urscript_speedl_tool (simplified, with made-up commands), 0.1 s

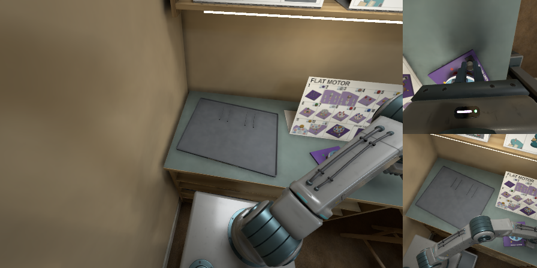R 728 628 275, 0 100 0, -20 0 -98, 15. Base. Camera 683, 0 80 60, 100 0 0

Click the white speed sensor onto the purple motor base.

speedl(in_tool([-0.008, 0.001, 0.014, 0.00, 0.00, 0.00]), a=5)
rq_move(236)
set_base([0.000, 0.000, 0.00])
